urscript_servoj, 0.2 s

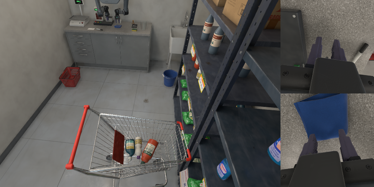R joints 12 -5 -33 72 -24 -84 60, 410 16 1003, 0 0 -100, -4 -100 0, 48. L joints -6 -6 7 102 -45 -98 -60, 376 205 1060, 0 0 -100, -99 13 0, 24. Torso joints 761. Base. Camera -2777 -770 2093, 73 7 -68, 11 -99 1
servoj([0.2069, -0.0839, -0.5823, 1.2520, -0.4205, -1.4618, 1.0494]) # right
rq_move(126) # right
servoj([-0.1129, -0.1086, 0.1264, 1.7851, -0.7906, -1.7021, -1.0503]) # left
rq_move(190) # left
set_torso([0.761])
set_base([0.000, 0.000, 0.0000])

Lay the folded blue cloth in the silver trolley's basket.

servoj([0.3013, -0.1119, -0.6020, 1.0616, -0.3890, -1.3583, 1.0236]) # right
rq_move(93) # right
servoj([-0.1141, -0.1095, 0.1267, 1.7853, -0.7905, -1.7022, -1.0504]) # left
set_base([0.000, 0.000, -0.0001])
